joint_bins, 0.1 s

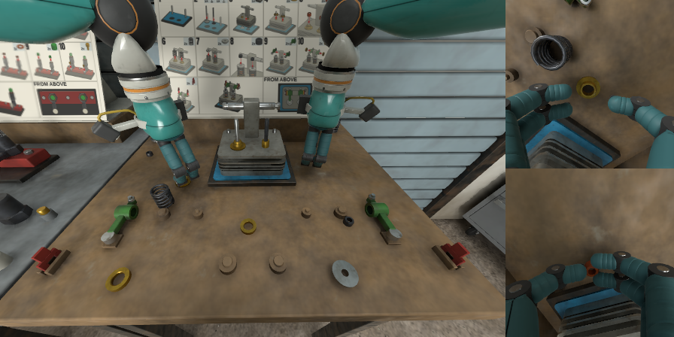R joints 75 42 -74 85 78 -80 -105, 494 -128 26, 0 0 -100, -96 29 0, 5, tips 0 -12 129, 12 9 130, -12 11 131. L joints 70 48 -70 98 75 -82 -76, 450 147 27, 0 0 -100, 76 65 0, 37, tips 0 28 129, 12 -26 130, -12 -26 131. Torso joints 484. Base. Head 0 40. Camera 193 0 250, 77 0 -64, 0 -100 0

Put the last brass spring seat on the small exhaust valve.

128 128 128 128 128 128 128 0 128 128 128 128 128 128 128 127 127 128 128 128 128 128 128 128 74 128 128 128 128 128 128 128 128 128 128 128 128 128 128 128
